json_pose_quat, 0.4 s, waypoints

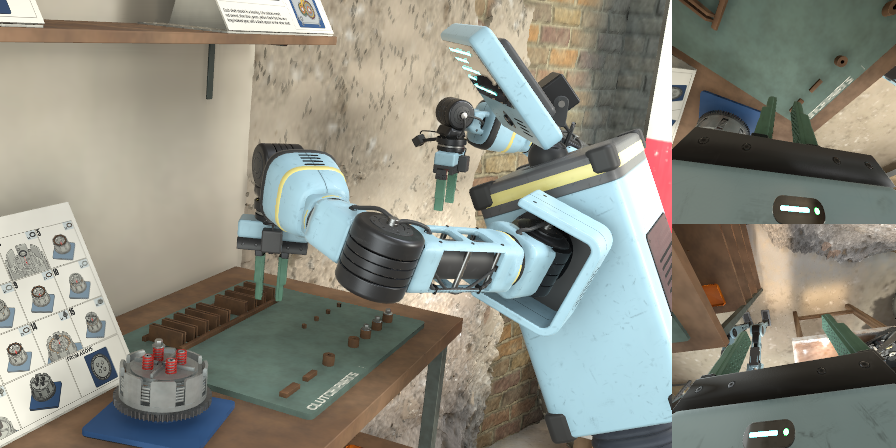R 417 -359 191, 0 0 -100, 11 -99 0, 100. L 442 393 153, 0 0 -100, -90 -44 0, 22. Base. Camera -226 1566 602, 42 -88 -24, -89 -45 9
{"right": {"position": [0.417, -0.359, 0.191], "rotation": [0.002, -0.998, -0.056, 0.001], "gripper": 0.100}, "left": {"position": [0.442, 0.393, 0.153], "rotation": [0.002, -0.847, 0.531, -0.001], "gripper": 0.022}, "base": [0.000, 0.000, 0.000]}

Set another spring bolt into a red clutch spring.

{"left": {"position": [0.420, 0.313, 0.139], "rotation": [-0.001, -0.951, 0.310, -0.001]}}
